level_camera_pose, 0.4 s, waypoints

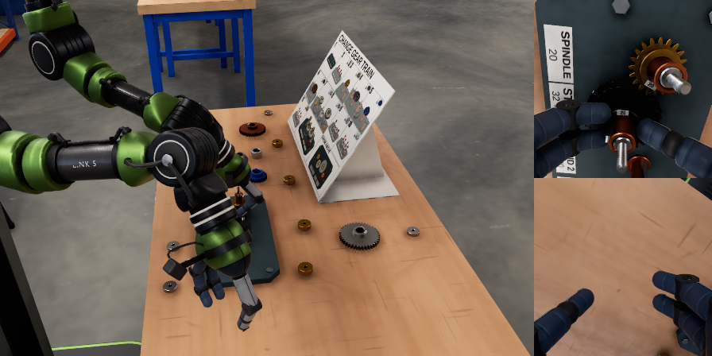R -69 568 550, 0 100 0, -67 0 74, 52, tips 0 -35 145, 12 34 147, -12 34 147. L -90 668 901, -1 100 -1, 99 1 13, 20, tips 0 19 129, 12 -18 130, -12 -18 130. Base. Camera 698, -1 53 85, 100 2 0
R483642388500600500433500574052t500500500i500500500m500500500 L477667475499600499599501513020t500500500i500500500m500500500 B500500500

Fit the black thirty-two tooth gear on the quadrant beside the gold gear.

R483642388500600500432500573053 L478667475499600499599501513029t500505500i500495500m500495500
